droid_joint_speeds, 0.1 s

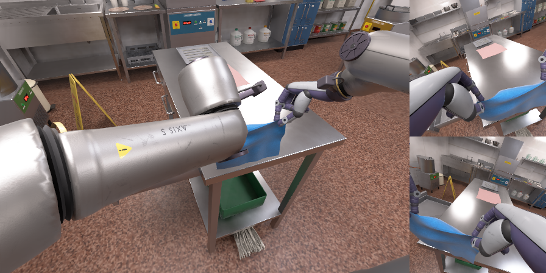R joints 11 -10 106 4 44 -7, 386 -374 1099, 6 32 -94, 99 -12 2, 0, tips 18 43 135, 23 59 135, 5 32 79, -11 28 71. L joints -63 30 99 -51 48 99, 400 -192 1102, 2 -30 -95, -100 -5 0, 0, tips 17 -40 136, 23 -56 136, 5 -32 79, -11 -28 70. Camera 48 -28 1449, 68 -24 -69, -34 -94 0

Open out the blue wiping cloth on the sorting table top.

[0.04, -0.10, 0.09, 0.03, 0.02, -0.05, 1.00, 0.000, 0.000, 0.000, 0.000, 0.000, 0.000, 0.000, 0.000, 0.000, 0.000, 0.000, 0.000, -0.08, -0.05, 0.12, -0.03, 0.01, 0.12, 1.00, 0.000, 0.000, 0.000, 0.000, 0.000, 0.000, 0.000, 0.000, 0.000, 0.000, 0.000, 0.000]
